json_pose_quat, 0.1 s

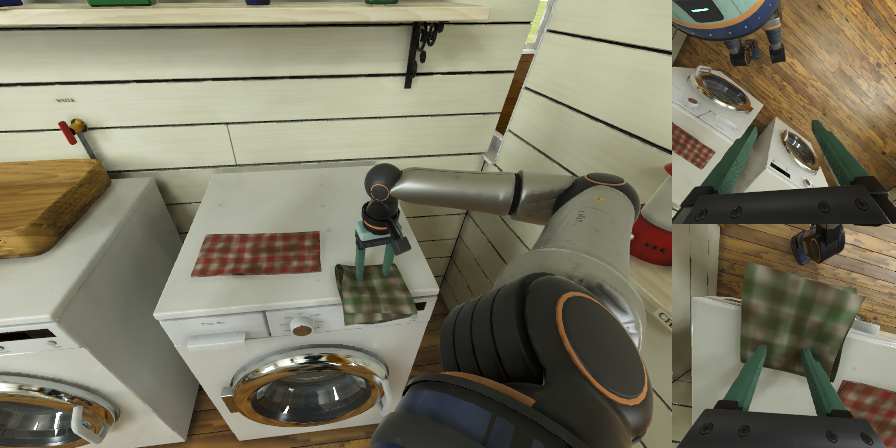R 302 -454 870, 1 0 -100, 60 80 1, 50. L 367 164 1182, 0 0 -100, 0 100 0, 80. Camera 93 -65 1362, 49 -60 -63, -78 -63 0
{"right": {"position": [0.302, -0.454, 0.870], "rotation": [0.003, 0.314, 0.949, 0.002], "gripper": 0.050}, "left": {"position": [0.367, 0.164, 1.182], "rotation": [0.000, -0.001, 1.000, -0.001], "gripper": 0.080}}

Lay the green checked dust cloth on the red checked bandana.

{"right": {"position": [0.312, -0.468, 0.864], "rotation": [0.002, 0.316, 0.949, 0.001]}, "left": {"position": [0.368, 0.162, 1.182], "rotation": [0.000, 0.000, 1.000, 0.000]}}
